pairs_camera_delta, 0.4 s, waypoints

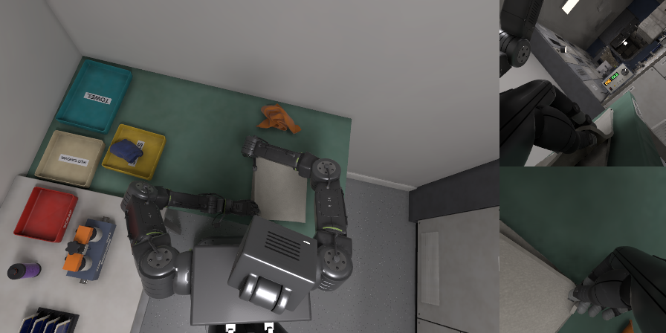R 35 -50 1263, 60 11 79, -79 -8 61, 0, tips 19 41 104, 13 51 107, 4 33 102, -11 39 102, -24 40 92. L 28 199 1184, 67 29 69, -74 15 65, 0, tips 11 -32 105, 19 -43 106, 4 -44 107, -10 -39 103, -23 -39 92. Base. Camera 1213, 11 -30 -95

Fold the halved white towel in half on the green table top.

R: position x=+1 y=-2 z=+0 rotation rx=-0.1 ry=+0.0 rz=+0.0 grip=+14 thumb thumb_x=-6 thumb_y=-18 thumb_z=+0 index index_x=+3 index_y=+5 index_z=-2 middle middle_x=-1 middle_y=+26 middle_z=+4 ring ring_x=+0 ring_y=+18 ring_z=+0 little little_x=+0 little_y=+20 little_z=+0 | L: position x=+1 y=+1 z=+0 rotation rx=-0.1 ry=-0.1 rz=+0.0 grip=+16 thumb thumb_x=+1 thumb_y=+10 thumb_z=-1 index index_x=+0 index_y=-14 index_z=+1 middle middle_x=+0 middle_y=-15 middle_z=+0 ring ring_x=+0 ring_y=-17 ring_z=+1 little little_x=+0 little_y=-18 little_z=+0 | base forward=+0 left=+0 turn_left=+0.0
